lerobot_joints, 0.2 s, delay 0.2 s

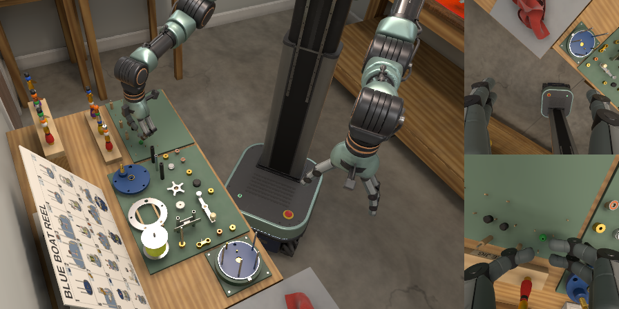R joints 14 18 72 18 -87 -77, 487 -378 51, 0 0 -100, 31 95 0, 17, tips 0 -18 130, 12 17 130, -12 17 131. L joints 55 0 57 0 -111 90, 656 237 311, 0 0 -100, 0 -100 0, 126, tips 0 75 145, 12 -74 147, -12 -74 147. Torso joints 880. Base. Camera 1242 185 1007, -63 -21 -75, -39 92 7
{"right_j1.pos": 13.9, "right_j2.pos": 18.2, "right_j3.pos": 72.0, "right_j4.pos": 17.7, "right_j5.pos": -86.5, "right_j6.pos": -77.2, "right_grip.pos": 14, "right_thumb_x.pos": 0.0, "right_thumb_y.pos": -17.6, "right_thumb_z.pos": 129.6, "right_index_x.pos": 11.5, "right_index_y.pos": 16.9, "right_index_z.pos": 130.4, "right_middle_x.pos": -11.5, "right_middle_y.pos": 16.6, "right_middle_z.pos": 131.1, "left_j1.pos": 54.5, "left_j2.pos": 0.0, "left_j3.pos": 56.9, "left_j4.pos": -0.1, "left_j5.pos": -111.4, "left_j6.pos": 90.0, "left_grip.pos": 100, "left_thumb_x.pos": 0.0, "left_thumb_y.pos": 75.1, "left_thumb_z.pos": 145.4, "left_index_x.pos": 11.5, "left_index_y.pos": -74.1, "left_index_z.pos": 146.5, "left_middle_x.pos": -11.5, "left_middle_y.pos": -74.1, "left_middle_z.pos": 146.5, "t1.pos": 880.0, "forward.pos": 0.0, "left.pos": 0.0, "turn_left.pos": 0.0}

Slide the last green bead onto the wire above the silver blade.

{"right_j1.pos": 14.1, "right_j2.pos": 18.0, "right_j3.pos": 70.9, "right_j4.pos": 17.5, "right_j5.pos": -85.6, "right_j6.pos": -77.3, "right_grip.pos": 14, "right_thumb_x.pos": 0.0, "right_thumb_y.pos": -17.1, "right_thumb_z.pos": 129.6, "right_index_x.pos": 11.5, "right_index_y.pos": 17.7, "right_index_z.pos": 130.3, "right_middle_x.pos": -11.5, "right_middle_y.pos": 16.5, "right_middle_z.pos": 131.1, "left_j1.pos": 54.6, "left_j2.pos": 0.0, "left_j3.pos": 56.9, "left_j4.pos": -0.1, "left_j5.pos": -111.4, "left_j6.pos": 90.0, "left_grip.pos": 100, "left_thumb_x.pos": 0.0, "left_thumb_y.pos": 75.2, "left_thumb_z.pos": 145.4, "left_index_x.pos": 11.5, "left_index_y.pos": -74.1, "left_index_z.pos": 146.5, "left_middle_x.pos": -11.5, "left_middle_y.pos": -74.1, "left_middle_z.pos": 146.5, "t1.pos": 879.9, "forward.pos": 0.0, "left.pos": 0.0, "turn_left.pos": 0.0}
